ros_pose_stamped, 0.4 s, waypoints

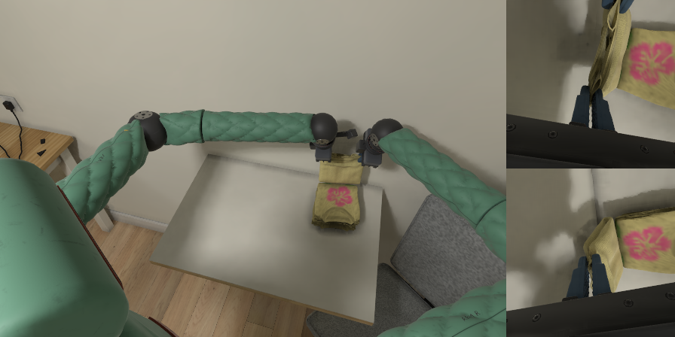R 918 -278 195, 39 23 -89, -88 -18 -44, 7. L 895 -164 196, 46 -5 -89, -88 -19 -44, 6. Base. Camera 47 -284 1017, 62 29 -73, 38 -92 -4
right_pose: {position: {x: 0.9181, y: -0.2779, z: 0.1952}, orientation: {x: -0.764, y: 0.601, z: -0.084, w: 0.219}}
right_gripper: {position: 0.0066}
left_pose: {position: {x: 0.8952, y: -0.1635, z: 0.1957}, orientation: {x: -0.747, y: 0.622, z: -0.197, w: 0.131}}
left_gripper: {position: 0.0058}
base: {forward: 0.0000, left: 0.0000, turn_left: 0.000}

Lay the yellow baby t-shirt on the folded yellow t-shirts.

right_pose: {position: {x: 0.8193, y: -0.2971, z: 0.1216}, orientation: {x: -0.743, y: 0.574, z: -0.157, w: 0.306}}
right_gripper: {position: 0.0040}
left_pose: {position: {x: 0.7973, y: -0.1841, z: 0.1217}, orientation: {x: -0.715, y: 0.608, z: -0.265, w: 0.220}}
left_gripper: {position: 0.0000}
base: {forward: 0.0000, left: -0.0001, turn_left: 0.000}
